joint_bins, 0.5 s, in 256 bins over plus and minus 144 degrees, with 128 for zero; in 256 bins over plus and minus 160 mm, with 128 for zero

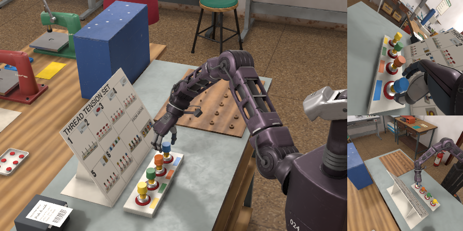R joints 20 128 -93 86 26 49 65, 152 -601 84, 0 0 -100, 100 9 0, 45, tips 13 10 104, 20 68 105, 5 68 105, -8 33 55, -18 33 50. Torso joints 606. Base. Camera 860 538 1127, -45 -69 -57, -83 56 -2

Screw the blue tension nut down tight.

127 120 133 113 114 149 117 72 128 137 128 128 119 128 128 120 128 128 128 128 128 128 128 128 128 128 128
